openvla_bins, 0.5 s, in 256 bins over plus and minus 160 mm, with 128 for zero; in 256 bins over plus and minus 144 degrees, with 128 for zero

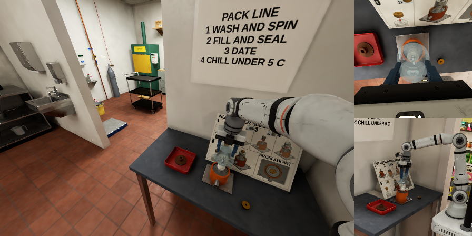R 225 154 546, 0 86 51, 88 24 -40, 54. Base. Camera 609, 0 -86 -51

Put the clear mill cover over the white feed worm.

127 152 141 128 128 128 111 128 128 128
